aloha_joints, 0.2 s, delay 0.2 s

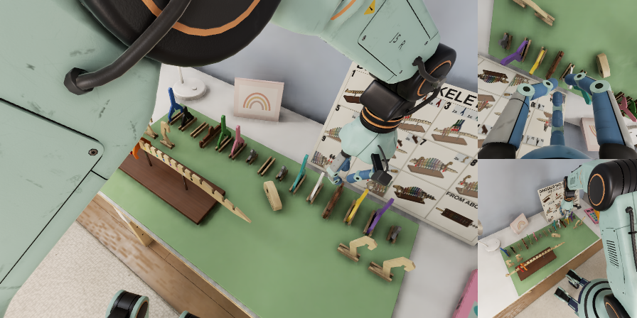R joints 39 39 77 8 56 -115, 441 -376 155, 0 0 -100, 32 95 0, 19, tips 0 -8 147, 20 11 147, -20 12 147. Torso joints 168. Base. Camera 69 -253 600, 60 18 -78, 29 -96 0
[0.686, 0.686, 1.337, 0.148, 0.976, -2.002, 0.14, 0.000, -0.008, 0.147, 0.020, 0.011, 0.147, -0.020, 0.012, 0.147, 0.168, 0.000, 0.000, 0.000]

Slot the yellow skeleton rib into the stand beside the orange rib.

[0.750, 0.824, 1.126, 0.150, 1.055, -2.063, 0.14, 0.000, -0.008, 0.147, 0.019, 0.011, 0.147, -0.020, 0.012, 0.147, 0.168, 0.000, 0.000, 0.000]
